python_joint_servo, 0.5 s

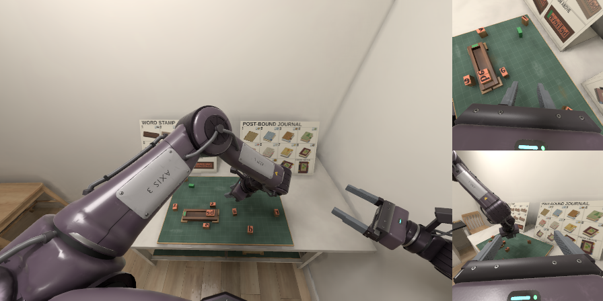R joints -32 64 22 117 -27 37 -124, 467 -236 1075, 51 86 -8, 86 -51 -6, 110. L joints 103 -13 -143 75 -75 14 67, 517 126 886, 14 59 -80, 97 -24 -1, 40. Torso joints 755. Base. Camera 135 21 1475, 72 23 -65, 30 -95 0
right.servo_j([-0.564, 1.111, 0.393, 2.038, -0.476, 0.651, -2.163])
right.gripper.move(0.110)
left.servo_j([1.796, -0.235, -2.491, 1.305, -1.312, 0.248, 1.170])
left.gripper.move(0.040)
torso.move(0.755)
base.move(0.000, 0.000, 0.000)

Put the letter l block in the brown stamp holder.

right.servo_j([-0.563, 1.110, 0.375, 2.033, -0.470, 0.652, -2.177])
left.servo_j([1.590, -0.265, -2.359, 0.904, -1.266, -0.080, 0.549])
torso.move(0.761)
